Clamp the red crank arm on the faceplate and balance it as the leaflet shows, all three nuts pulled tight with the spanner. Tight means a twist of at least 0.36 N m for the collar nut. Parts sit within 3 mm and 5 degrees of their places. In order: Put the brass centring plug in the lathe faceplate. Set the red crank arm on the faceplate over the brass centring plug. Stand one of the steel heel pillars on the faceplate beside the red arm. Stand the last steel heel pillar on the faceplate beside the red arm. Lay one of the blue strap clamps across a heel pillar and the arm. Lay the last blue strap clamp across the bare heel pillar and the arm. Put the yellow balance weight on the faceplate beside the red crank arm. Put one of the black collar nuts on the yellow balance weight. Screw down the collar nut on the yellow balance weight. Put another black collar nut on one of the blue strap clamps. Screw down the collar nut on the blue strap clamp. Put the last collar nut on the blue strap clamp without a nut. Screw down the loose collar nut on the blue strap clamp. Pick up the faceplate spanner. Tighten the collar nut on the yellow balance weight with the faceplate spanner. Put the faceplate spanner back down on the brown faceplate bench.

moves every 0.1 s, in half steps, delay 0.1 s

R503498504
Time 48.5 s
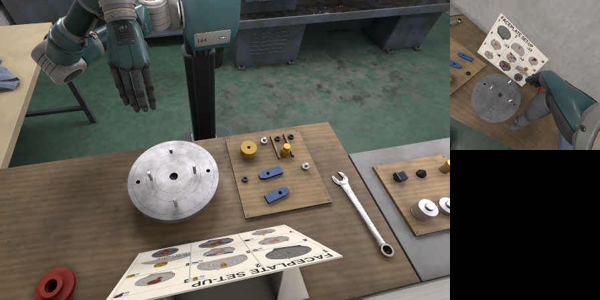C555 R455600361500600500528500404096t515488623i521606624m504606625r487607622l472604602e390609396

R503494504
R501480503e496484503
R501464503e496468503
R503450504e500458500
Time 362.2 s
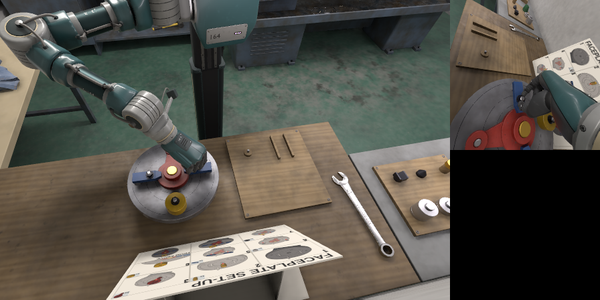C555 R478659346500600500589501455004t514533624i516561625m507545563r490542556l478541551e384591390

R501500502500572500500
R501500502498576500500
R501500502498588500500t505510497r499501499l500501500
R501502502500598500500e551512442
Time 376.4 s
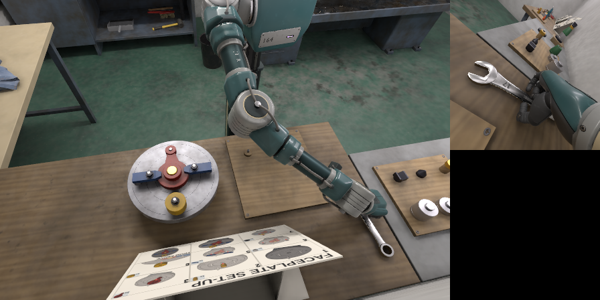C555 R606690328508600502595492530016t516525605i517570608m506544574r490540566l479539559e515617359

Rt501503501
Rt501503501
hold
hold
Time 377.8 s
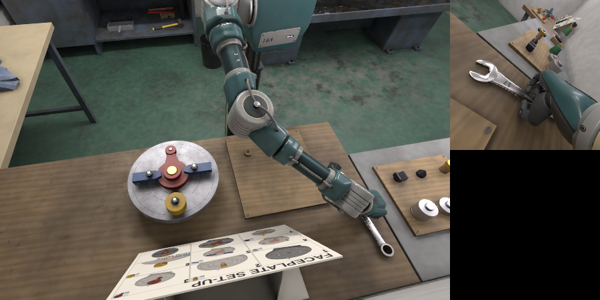C555 R605690328508600502595491530007t517531605i518564607m506544568r490540560l479540554e515617359

hold
Rm500501497l500501499
R501502504r499501499l500501499
hold
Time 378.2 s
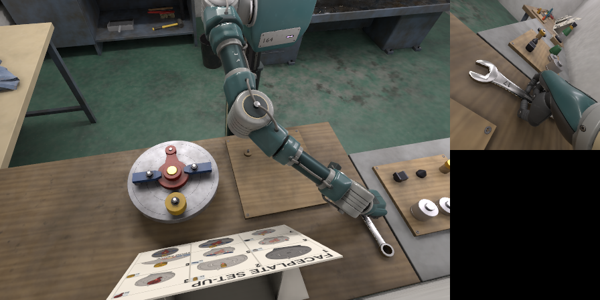C555 R605690328508600502595491530007t517531605i518564607m506545564r490541557l479540552e515617359

R501496504
R501490504r500501499l500501499
R501484504
R501478504t501511496i502489495r500501499
R501476502
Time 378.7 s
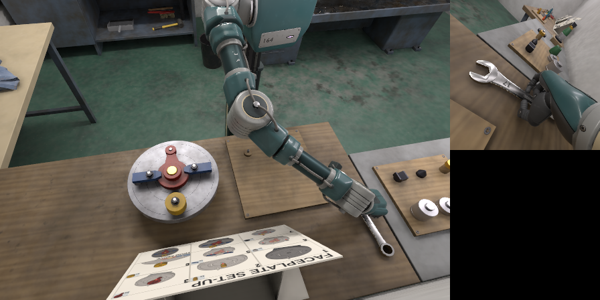C555 R606688328508600503595491530008t517532606i518564608m506545563r490542556l478542551e514617358

R501474502
R501474502
R500476502
R500476502
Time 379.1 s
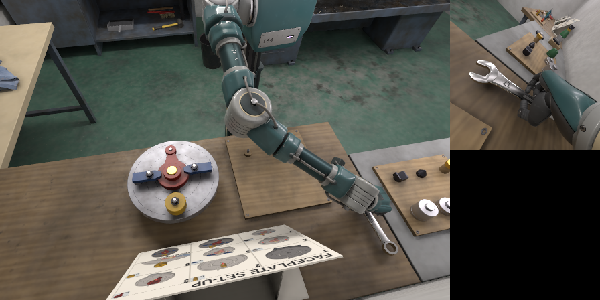C555 R606684328508600502595491530007t517532606i518564608m506545563r490543556l478542551e513614357

R501478504
R501486504
hold
hold
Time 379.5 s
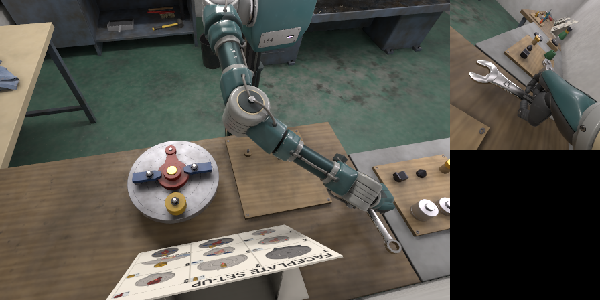C555 R606680328508600502595491530007t517532607i518564608m506545563r490543556l478542551e511612356

R488494507500494500500
R472488514500486500500
R455484518500478502500e469488493
R443480524500472502500e459486492
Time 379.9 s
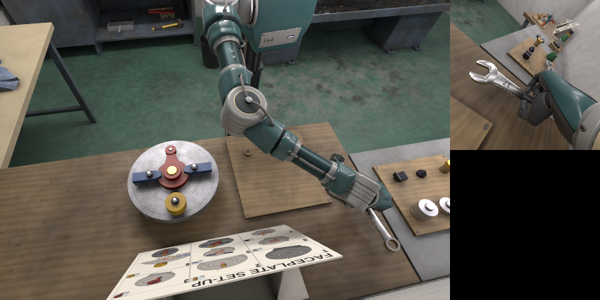C555 R603679329508600503593491535007t517532607i518564608m506545563r490543556l478542551e509612356

R436478526500468502500e459490492
R434478526498466501500e454490495
R434478528498466501500e456490496
R434478528500466502500e460488497
